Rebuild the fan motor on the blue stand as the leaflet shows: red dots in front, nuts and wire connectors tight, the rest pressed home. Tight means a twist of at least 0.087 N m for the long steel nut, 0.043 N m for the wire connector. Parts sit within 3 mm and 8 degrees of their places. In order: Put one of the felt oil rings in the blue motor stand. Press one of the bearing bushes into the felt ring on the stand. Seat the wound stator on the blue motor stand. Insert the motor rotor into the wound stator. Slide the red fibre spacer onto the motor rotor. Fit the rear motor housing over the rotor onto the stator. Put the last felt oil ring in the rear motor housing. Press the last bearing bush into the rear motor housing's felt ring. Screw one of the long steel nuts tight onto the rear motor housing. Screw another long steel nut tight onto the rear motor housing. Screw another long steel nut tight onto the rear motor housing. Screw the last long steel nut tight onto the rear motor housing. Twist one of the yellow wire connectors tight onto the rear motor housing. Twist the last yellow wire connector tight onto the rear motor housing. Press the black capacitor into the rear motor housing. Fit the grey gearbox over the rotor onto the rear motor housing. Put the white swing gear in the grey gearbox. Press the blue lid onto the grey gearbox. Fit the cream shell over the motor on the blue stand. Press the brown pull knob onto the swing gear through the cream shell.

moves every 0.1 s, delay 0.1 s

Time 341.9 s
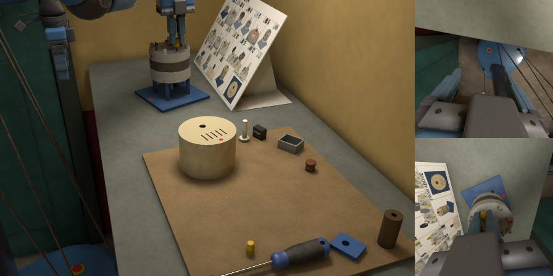C531 R474591537500600500405499470014e436543469 L396607524500600500528500404094e318544506

R500500501500549500500
R500500501500531500500
R500500501500511500500
hold
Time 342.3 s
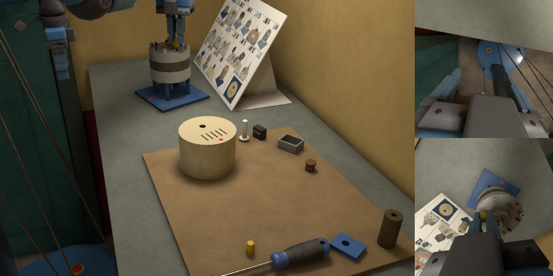C531 R474591538499600500404500527014e436543469 L396607524500600500528500404094e318544506

hold
R500500501500500500514
R500500501500500500507
hold
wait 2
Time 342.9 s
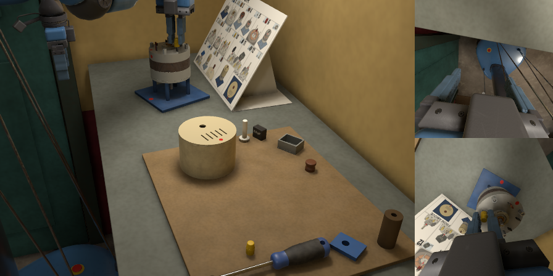C531 R474591538499600500404500528023e436543469 L396607524500600500528500404094e318544506

R500500500
R500500499500496500500
R500500499500478500500
R500499500500459500500
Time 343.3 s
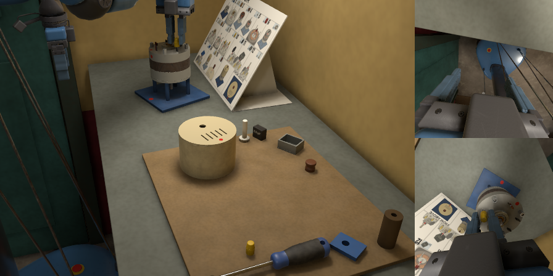C531 R474591538499600499402500521021e436543469 L396607525500600500528500404094e318544506

R500499500500451500500
R499500500500450500500
R499500500500450500500
R500500500501450500500
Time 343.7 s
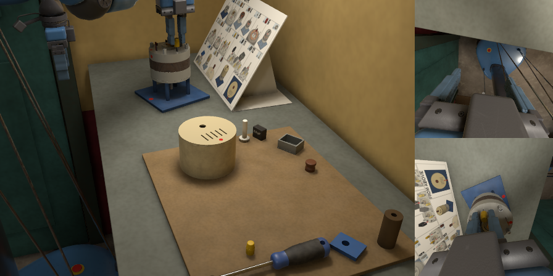C531 R474591538500600499414500449021e436543469 L396607525500600500528500404094e318544506

R500500500500450501500
R500500499500450501500
R500499500500449500500
R500500500500449500500
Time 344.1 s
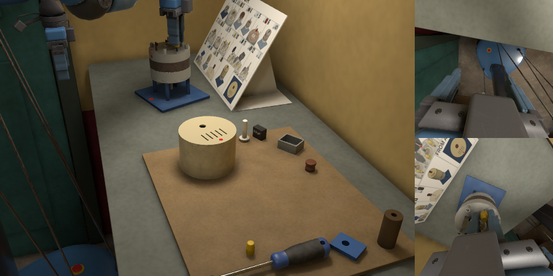C531 R474591538500600500464500407021e436543469 L396607524500600500528500404094e318544506

R500500500500450500500
R500500499500450500500
R500500499500450500500
R500500499500450501500
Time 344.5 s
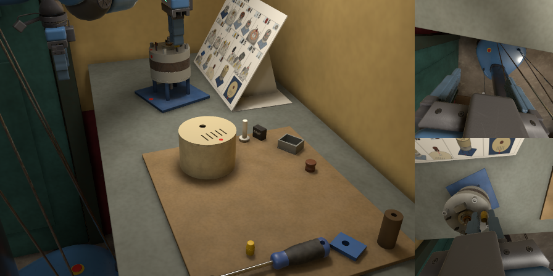C531 R474591538500600500549500413021e436543469 L396607525500600500528500404094e318544506

R500500499500450501500
R500499500500450500500
R500500500500449500500
R500500500500449500500
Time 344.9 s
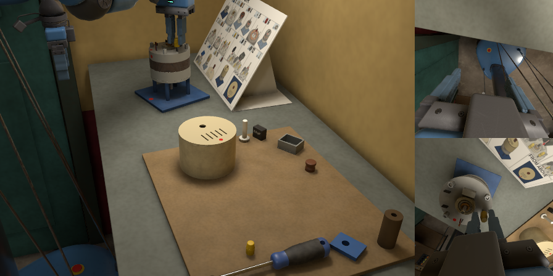C531 R475591538500600500596500471021e436543469 L396607524500600500528500404094e318544506

R500500500501450500500
R500499500501450500500
R500499500500450500500
R500500500500450500500
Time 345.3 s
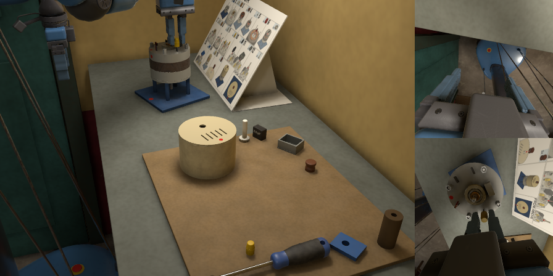C531 R474591538500600500589500546021e436544469 L396607524500600500528500404094e318544506

R500500500500450500500
R500500500500449500500
R500500500500449500500
R500500500500450500500
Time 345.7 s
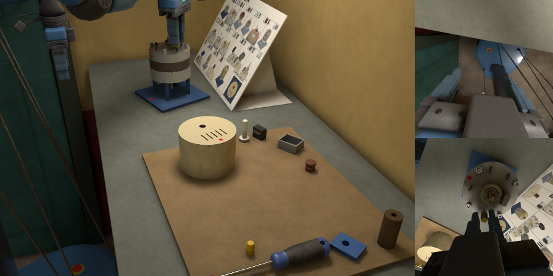C531 R474591538500600500540500592021e436543469 L396607524500600500528500404094e318544506

R500499500500450500500
R499499500500450500500
R500500500500450500500
R500500500500453500500
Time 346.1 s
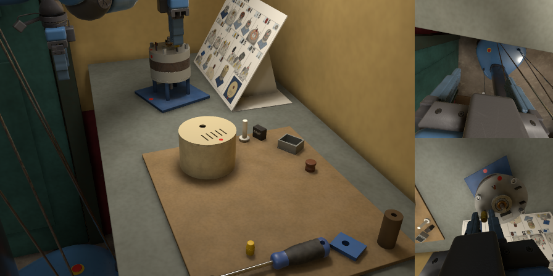C531 R474591538500600499456501590021e436543469 L396607524500600500528500404094e318544506

R500500500500471500500
R500500500500490500500
hold
R500500500500500500487
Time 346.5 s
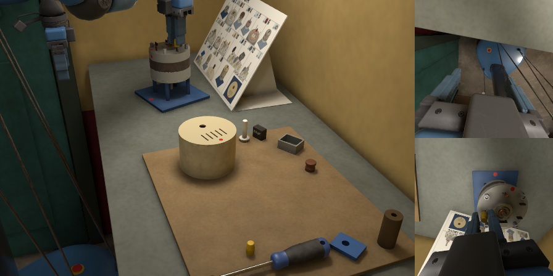C531 R474591538500600499427501568021e436543469 L396607524500600500528500404094e318544506

hold
hold
hold
R500499500501504500500
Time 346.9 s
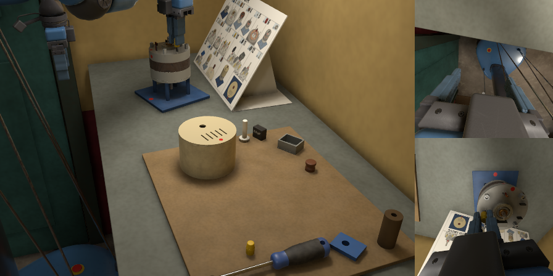C531 R474591538500600499427501568014e436543469 L396607524500600500528500404094e318544506

R500499500501522500500
R500499500500541500500
R500499500500549500500
R500499500500550500500
